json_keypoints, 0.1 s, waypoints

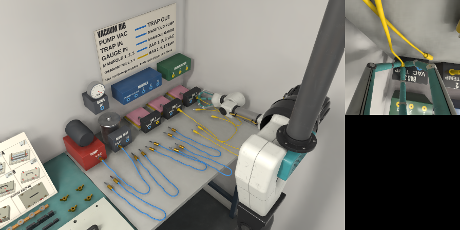R 685 -608 35, 88 -14 -46, 31 90 32, 6, tips 0 -10 197, 9 6 198, -6 5 197. Base. Camera -149 555 1101, 51 -57 -64, -74 -67 0
{"arm": {"points": [579.9, -591.1, 90.0, 680.9, -619.5, 30.4, 689.0, -596.2, 38.7], "thumb": [0.0, -10.3, 197.5], "index": [8.9, 6.0, 198.1], "middle": [-5.6, 4.6, 196.8]}, "base": [0.0, 0.0, 0.000]}

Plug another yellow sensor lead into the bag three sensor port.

{"arm": {"points": [579.5, -591.4, 89.1, 680.6, -617.2, 29.1, 687.0, -599.3, 35.4], "thumb": [0.0, -8.3, 196.5], "index": [5.9, 3.6, 196.6], "middle": [-2.6, 2.7, 195.4]}, "base": [-0.2, 0.4, 0.000]}
